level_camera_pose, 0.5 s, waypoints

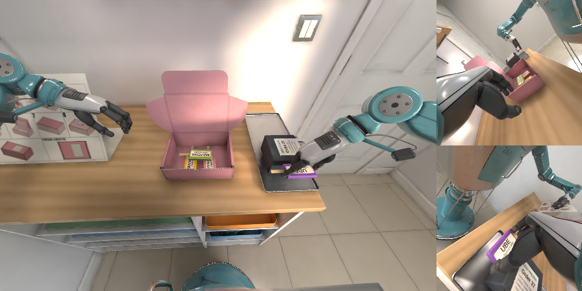R 233 356 227, -2 100 7, -97 0 -23, 59, tips 15 -5 124, 15 94 127, 6 44 63. L -299 291 323, 25 97 3, -96 26 -11, 36, tips 15 -21 124, 21 -72 125, 4 -73 125. Base. Camera 452, 0 74 67, 100 0 0
R558589307498600507403500477059t500500500i500500500m500500500 L425573331525597503404526489036t500500500i500500500m500500500 B500500500

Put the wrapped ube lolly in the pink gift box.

R556584307498600507403500477044t501522502i501486502m500501499
